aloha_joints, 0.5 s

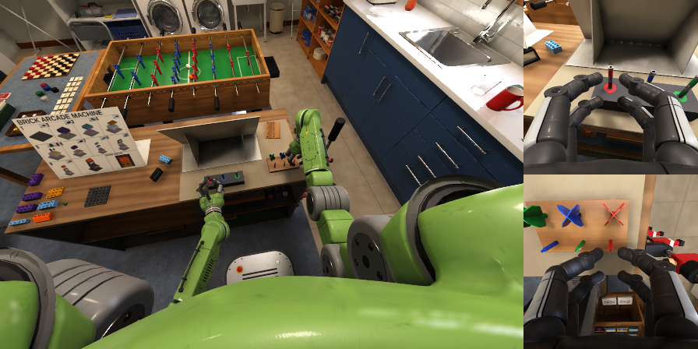R joints 7 -2 63 39 137 123 -141, 541 -256 847, 0 0 -100, 3 -100 0, 18, tips 18 -17 147, 18 17 147, -18 17 146, -18 -17 146. L joints -24 -41 27 96 103 39 -25, 479 162 841, 93 14 -34, 15 -99 0, 20, tips 18 18 146, 18 -18 146, -18 -18 146, -18 18 147. Torso joints 721. Base. Camera 98 -11 1551, 49 -8 -87, -16 -99 0
[-0.412, -0.713, 0.464, 1.670, 1.804, 0.675, -0.437, 0.16, 0.018, 0.018, 0.146, 0.018, -0.018, 0.146, -0.018, -0.018, 0.146, -0.018, 0.018, 0.147, 0.126, -0.042, 1.092, 0.679, 2.398, 2.147, -2.469, 0.14, 0.018, -0.017, 0.147, 0.018, 0.017, 0.147, -0.018, 0.017, 0.146, -0.018, -0.017, 0.146, 0.721, 0.000, 0.000, 0.000]

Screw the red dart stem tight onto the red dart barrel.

[-0.412, -0.720, 0.469, 1.691, 1.827, 0.684, -0.470, 0.16, 0.018, 0.018, 0.146, 0.018, -0.019, 0.146, -0.018, -0.017, 0.146, -0.018, 0.018, 0.147, 0.129, -0.037, 1.057, 0.688, 2.418, 2.114, -2.452, 0.14, 0.018, -0.017, 0.147, 0.018, 0.016, 0.147, -0.018, 0.017, 0.146, -0.018, -0.017, 0.146, 0.715, 0.000, 0.000, 0.000]
